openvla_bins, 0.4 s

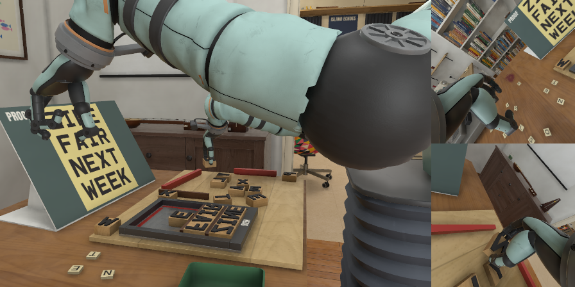R -21 51 1052, 0 98 18, -21 -17 96, 39, tips 12 13 105, 18 65 105, 3 66 105. L -198 -2 427, 0 99 17, 96 5 -28, 27, tips 13 -12 90, 13 -67 92, 5 -37 62. Base. Camera 313, 0 -99 -17

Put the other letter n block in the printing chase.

114 141 65 128 84 120 79 128 128 128 128 128 128 128 128 128 128 128 128 128 128 128 88 128 128 128 128 128 128 128 128 128 128 128 128
